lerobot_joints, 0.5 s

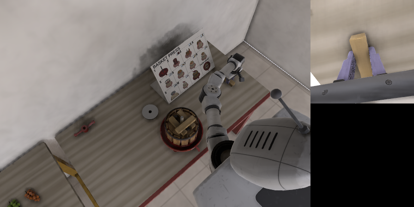R joints 32 78 104 47 90 71 102, 610 -544 746, 0 0 -100, 5 100 0, 27. Torso joints 688. Base. Camera 209 282 2147, 38 -23 -90, -63 -77 -8
{"j1.pos": 31.7, "j2.pos": 77.8, "j3.pos": 104.2, "j4.pos": 47.5, "j5.pos": 89.7, "j6.pos": 71.4, "j7.pos": 102.1, "grip.pos": 25, "t1.pos": 687.5, "forward.pos": 0.0, "left.pos": 0.0, "turn_left.pos": 0.0}

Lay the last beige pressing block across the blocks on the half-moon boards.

{"j1.pos": 28.8, "j2.pos": 80.0, "j3.pos": 104.0, "j4.pos": 52.0, "j5.pos": 89.5, "j6.pos": 72.8, "j7.pos": 98.0, "grip.pos": 0, "t1.pos": 687.6, "forward.pos": -0.2, "left.pos": 0.1, "turn_left.pos": 0.0}
